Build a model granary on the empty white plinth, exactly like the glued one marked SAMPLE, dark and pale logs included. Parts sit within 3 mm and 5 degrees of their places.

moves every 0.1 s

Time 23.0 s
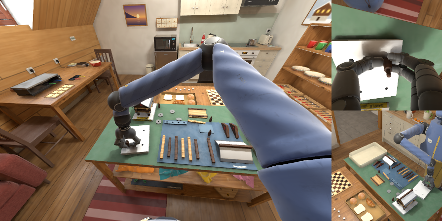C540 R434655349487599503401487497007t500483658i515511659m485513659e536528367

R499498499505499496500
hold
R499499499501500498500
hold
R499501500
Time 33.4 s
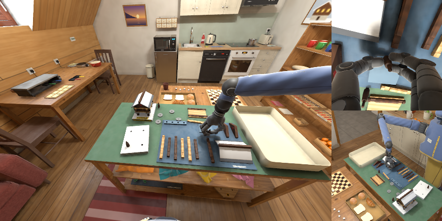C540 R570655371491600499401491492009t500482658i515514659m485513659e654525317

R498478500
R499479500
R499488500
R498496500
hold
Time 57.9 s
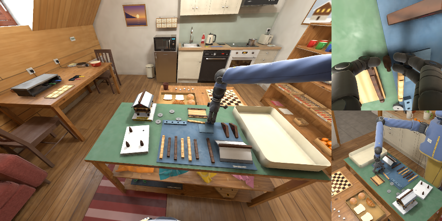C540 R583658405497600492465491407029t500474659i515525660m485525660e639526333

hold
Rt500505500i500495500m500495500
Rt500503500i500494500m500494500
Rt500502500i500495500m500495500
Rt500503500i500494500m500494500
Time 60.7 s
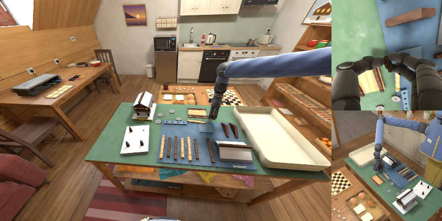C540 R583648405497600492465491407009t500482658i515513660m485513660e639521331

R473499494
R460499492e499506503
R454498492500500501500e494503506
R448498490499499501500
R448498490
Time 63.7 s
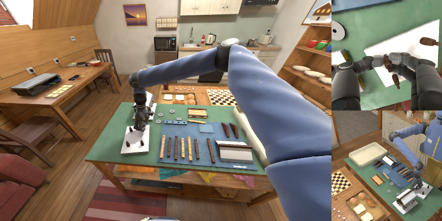C540 R454650381493599489467487407009t500482658i515513660m485513660e553529368

R499504499500499500500
R499506500500498501500
R499506500
R500506500
R499506499
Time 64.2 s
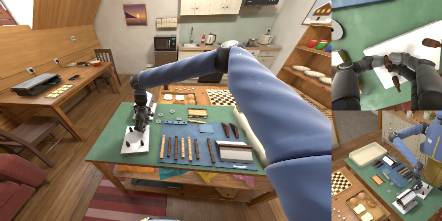C540 R454652381493599488468487406009t500482658i515513660m485513660e554531368

R499506499
R499507499
R499508499
hold
hold
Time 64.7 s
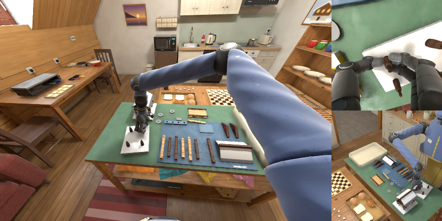C540 R454655381493599488468487406009t500482658i515513660m485513660e554533368

hold
Rt500503499i500497499m500498499
Rt500501500i500499500m500499500
Rt500498500i500502500m500502500
Rt500497500i500503500m500503500
R499501500t500496500i500505500m500505500
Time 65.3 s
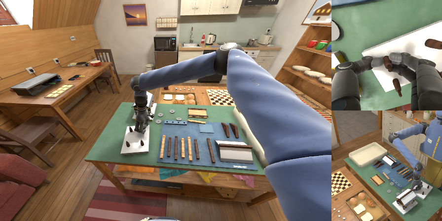C540 R454655381493599488468487406012t500480658i515515660m485515660e554533368

Rt500492501i500510500m500510500
Rt500494500
Rt500497500
hold
hold
hold
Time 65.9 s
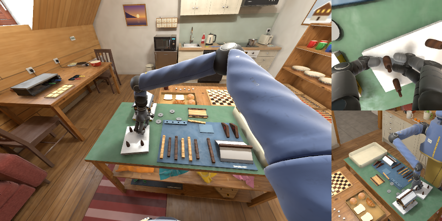C540 R454655381493599488468487406028t500474658i515525660m485524660e554533368

hold
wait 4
R499494500
R499484500
R499476499e523480495
R499475499e523479495
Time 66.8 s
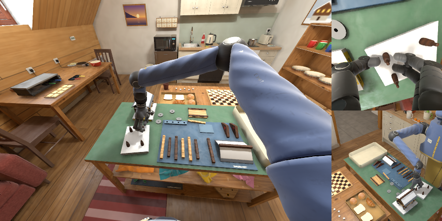C540 R454647381493599489468487406028t500474658i515525660m485524660e554528367

R498481499e523487496
R498491500
hold
hold
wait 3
R499502500
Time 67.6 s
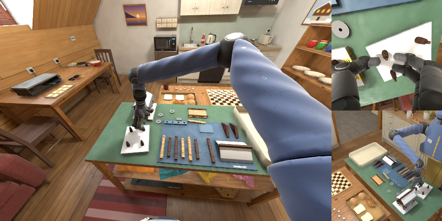C540 R454644381493599488468487406028t500474658i515525660m485524660e554525367

hold
hold
hold
R502490502501502499500t500492500i500508500m500508500
R506480507501504498500t500490501i500510500m500510500
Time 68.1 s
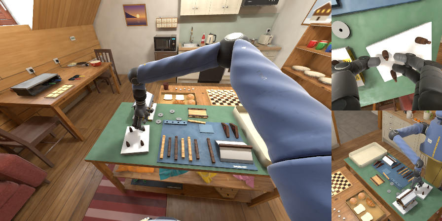C540 R455642381493599489467487406031t500472658i515526660m485526660e555524367

R516479516502507498500
R525487525502510497500t500496500
R531498531503512497500
R533508534503513496500
R533517532504513496500e538506497
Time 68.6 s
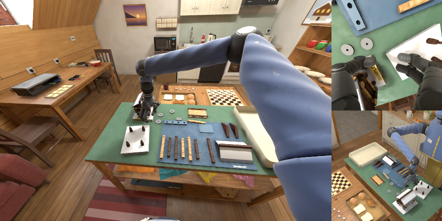C540 R469638395496600494450493414048t500464659i515534660m485534660e563521365

R528522528504512497500e534510498
R521527521504511498500e531515499
R516530515504510498500
R508527508503506498500
R503523503501503499500
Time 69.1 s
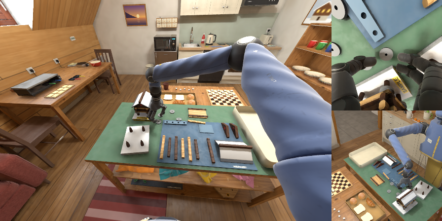C540 R480652406499600500434499425048t500464659i515534660m485534660e567529366

R499513501
R499504500501500500500
hold
hold
R499509499500499500500
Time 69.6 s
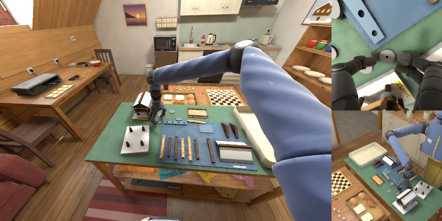C540 R480655406500600500434500425048t500464659i515534660m485534660e567531367

R499517499500498500500
R499519499
R499514500
R499508500
hold
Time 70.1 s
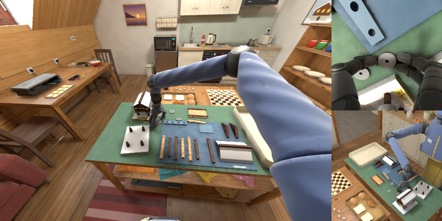C540 R480662406499600500435500424048t500464659i515534660m485534660e566536368

hold
Rt500504500i500496500m500496500
Ri500495500m500495500
Rt500504500i500495500m500495500
R499501499t500506500i500495500m500495500
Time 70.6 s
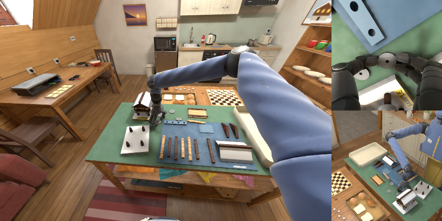C540 R480662406499600500435500424040t500468659i515530660m485530660e567536368

Ri500495500m500495500
Rt500499500i500499500m500499500
Rt500501499i500498499m500498499
Rt500505497i500496498m500496498
Rt500508497i500494498m500494498
hold
Rt500508497i500494498m500493498
hold
Ri500493498
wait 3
R499500500
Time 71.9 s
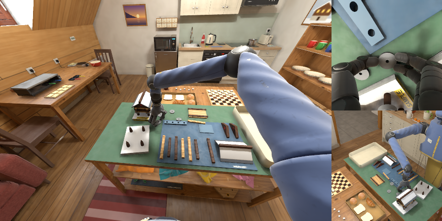C540 R480662406499600500435500424035t500470658i515527660m485527660e567536368

R499494500
R499488500
R499482499e521487495
R499481499e522484494
R499487500e521491495
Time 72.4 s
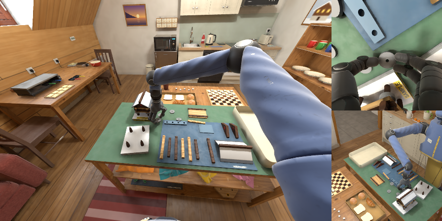C540 R480654406499600501435500424034t500470658i515527660m485527660e567530367

hold
hold
hold
R495489495
R490478489
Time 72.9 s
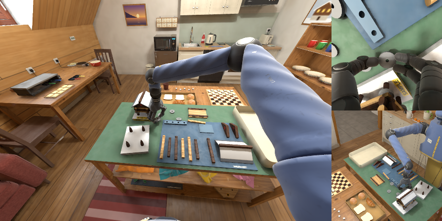C540 R479651405499600500435500424034t500470658i515527660m485527660e567528366

R482474479
R474477468500500499500e504475494
R468481462e496469493
R465485459e496478495
R465490457499499499500e498491498
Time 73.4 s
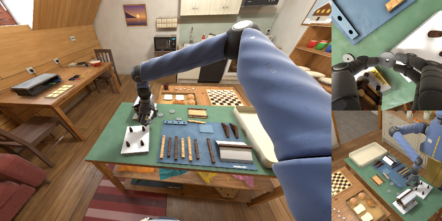C540 R464640387500600501435501424034t500470658i515527660m485527660e557517365

R466492458e498496499
R465494458e497497499
R465495458e496497499
R464496457e493498499
R465499458
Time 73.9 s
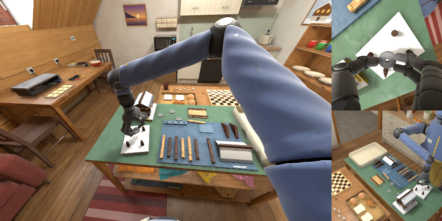C540 R446637364501600501436501423034t500470658i515527660m485527660e541515364

R468502462499499500500
R472506466
R480510476499500500500
R487514484
R493510492
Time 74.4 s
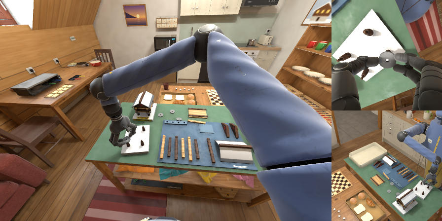C540 R435641350501600500436500423034t500470658i515527660m485527660e528519364

hold
hold
hold
R499503500500499499500
R499505500500498498500
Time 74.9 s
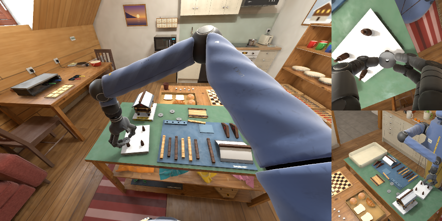C540 R435642350502600499437501422034t500470658i515527660m485527660e527520364

R499505500
R499505500
R499507499
R499509499e521499503
R499510500e521500503
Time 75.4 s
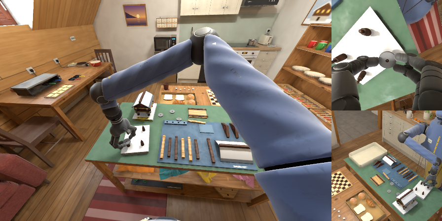C540 R435645350503600499437501422034t500470658i515527660m485527660e525521364

R499509500
R499506499
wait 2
Rt500506498i500494498m500495498
R499501500t500502499i500498499m500498499
Rt500499500i500501500m500501500
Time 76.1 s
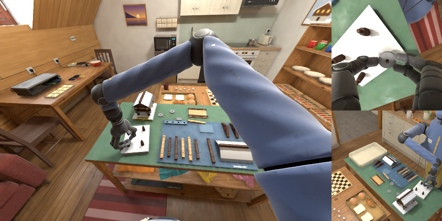C540 R435647350503600500437501422034t500470659i515527660m485527660e525522364

Rt500498500i500503500m500502500
Rt500496500i500504500m500504500
Rt500494500i500507500m500507500
hold
hold
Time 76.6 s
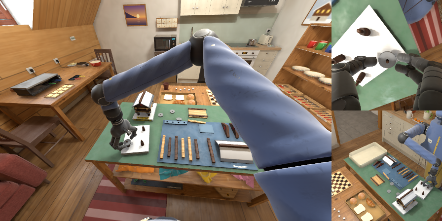C540 R435647350503600499437501422046t500465658i515533660m485533660e525522364

hold
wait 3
R499499500
R500489500
R503480503
R513477513500497500500e538467496
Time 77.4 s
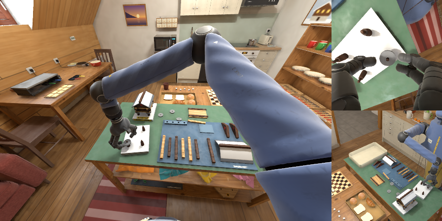C540 R436642350503600500437501422049t500464658i515535660m485534660e527519364

R524478524500495500500e547457493
R533484531500494500500e557468496
R538491535500493500500e564483499
R539496538500493500500e565490499
R537498538500493500500e562492498
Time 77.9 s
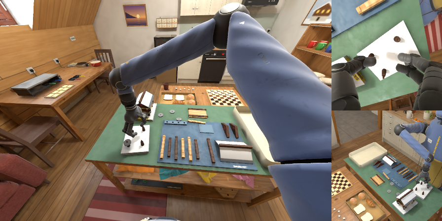C540 R451635365502600500446501416049t500464658i515535660m485534660e544506362

R535499540500493500500e558494497
R532498541500493500500e553495496
R529498544500493500500e550503498
R527498547501493500500e546506499
R524500549501493500500e538504498
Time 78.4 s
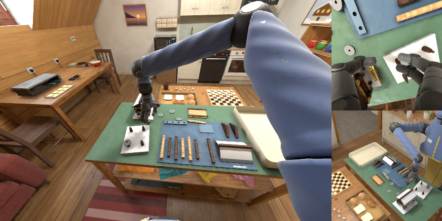C540 R471634390501600500459500409049t500464658i515535660m485534660e559506361

R520500550501493500500e529501497
R517501551501493500500e523502498
R514505549501493500500e518505500
R513517547501493500500
R512527540501493500500
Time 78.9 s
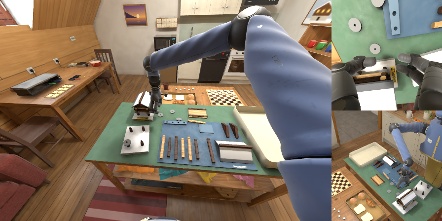C540 R479635415500600500471500404049t500464658i515535660m485534660e558509362

R509535530501494500500
R505538518502495500500
R501533508502496500500
R500526502e518513502
R499515499
